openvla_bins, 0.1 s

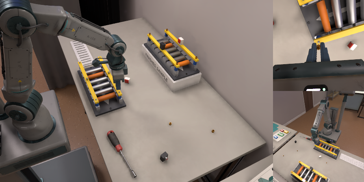R -87 -24 1015, -1 69 72, -19 -71 68, 9. Base. Camera 843, 1 -69 -72

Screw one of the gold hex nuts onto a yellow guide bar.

128 131 131 128 128 128 0 128 128 128
